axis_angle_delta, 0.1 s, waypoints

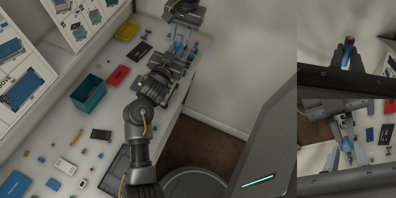R 433 -283 1107, 0 0 -100, 99 13 0, 33. L 433 -288 1070, 13 -99 0, 99 13 0, 17. Base. Camera 239 205 1585, 27 -43 -86, -83 -56 2

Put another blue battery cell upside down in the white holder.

right position: -0.1 0.0 -0.7; rotation: -0.99 0.13 0.10 0.5; gripper: 2.8
left position: 0.0 0.0 0.0; gripper: 0.9
base: 0.0 0.0 0.0
